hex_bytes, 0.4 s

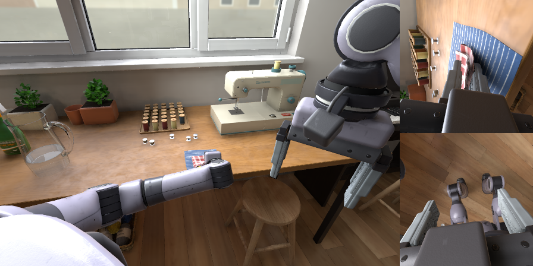R 174 216 209, 0 100 0, 82 0 -57, 94. L 33 456 536, -11 52 85, 6 85 -52, 17. Camera 1230, 0 52 85, 100 0 0

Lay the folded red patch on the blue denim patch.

8008008008008008000007FA8367A3800800800D07
